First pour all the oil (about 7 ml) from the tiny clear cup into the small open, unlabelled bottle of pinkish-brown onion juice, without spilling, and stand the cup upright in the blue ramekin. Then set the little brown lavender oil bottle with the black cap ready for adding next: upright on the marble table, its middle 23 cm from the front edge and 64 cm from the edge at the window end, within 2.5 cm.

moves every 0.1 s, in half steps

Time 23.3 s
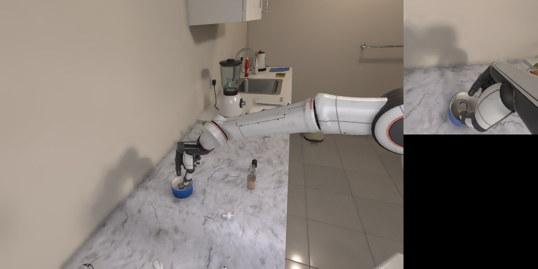C528 R473629406473595486454500589026t521533677i522599678m509562601r486558590l469556581e590539330

R563444526494496508500i499500500m500500503r500500503l500500502
R582458533490494510500m500500503r500500503l501500502
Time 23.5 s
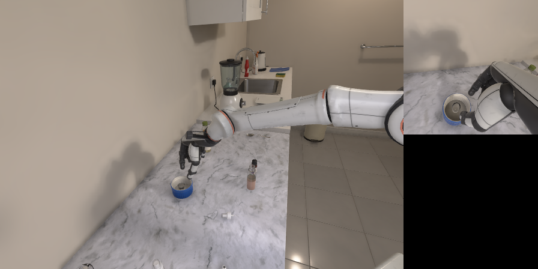C528 R479622409471594484453500588026t521533677i522600678m509561603r486558592l469556583e595536330

R590474540490494513500t500501500m500501503r500499502l501500502
R594488542490494513500
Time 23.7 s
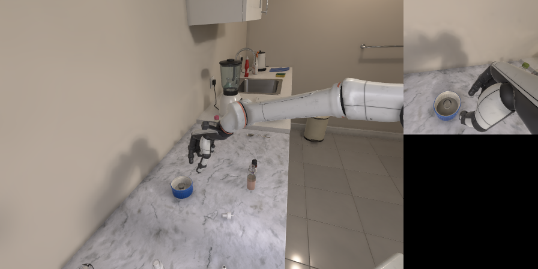C528 R488619413466592480451501587026t521533677i521599678m509561604r486557593l470556584e601534329

R597496542489494512500r500500501l500499501
R601496544490494513500
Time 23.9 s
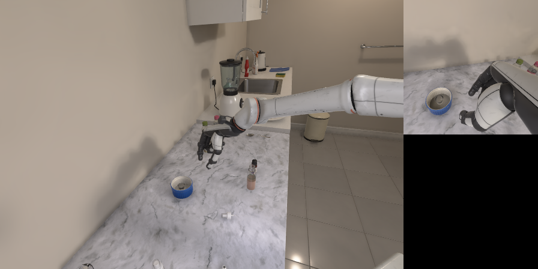C528 R496619416464590477449501586026t522534677i521599678m509562605r486557594l470556584e606533330

R604494544490494513500
R604496544489494512500
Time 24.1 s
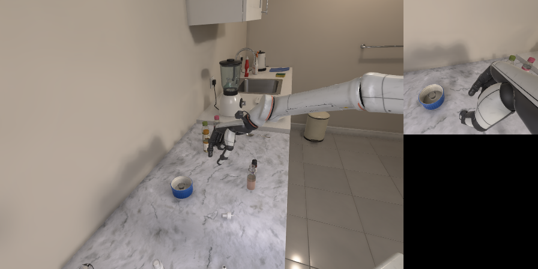C528 R509618421458587472447501585025t522534677i521599678m509562605r486557594l469555585e610532331

R604496544489494512500
R604498544492492512500
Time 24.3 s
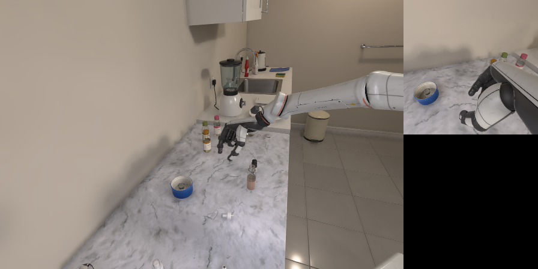C528 R520618426455583468445502584025t522534677i521599678m509562605r486557594l469555585e614532333

R605498543492492512500
R605498543489494512500
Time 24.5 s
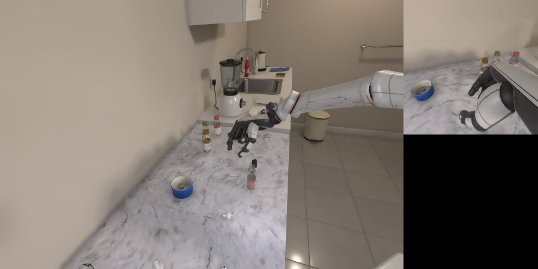C528 R531617430451580465443501582025t522534677i521599678m509562605r486557594l469555585e617533337

R607498544489494512500
R603498542489492512500
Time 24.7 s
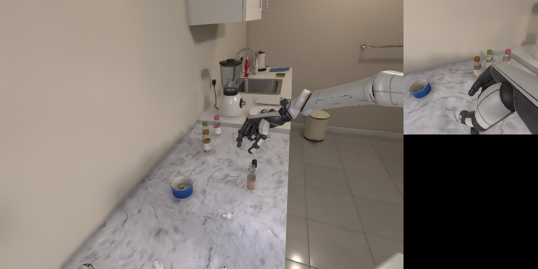C528 R543617435448576462441501581025t522534677i521599678m509562605r486557594l469555585e620535341

R604502544487492513500
R598508541487492513500
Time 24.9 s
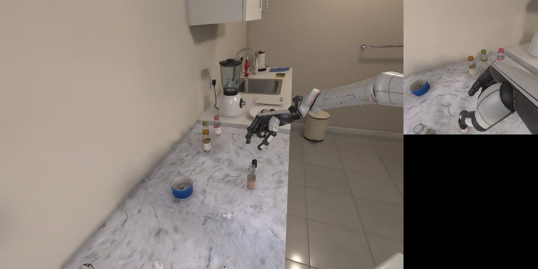C528 R554616439445572457439500579025t522534677i521599678m509562605r486557594l469555585e623538347

R576530526484490516500
R545552507484490518500
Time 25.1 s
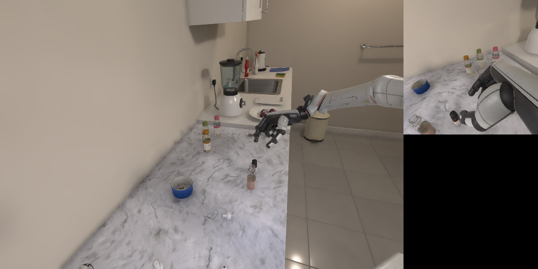C528 R563618442442566452436500577025t522534677i521599678m509562605r486557594l469555585e627542354

R516552497487492513500
R498532491492494506500
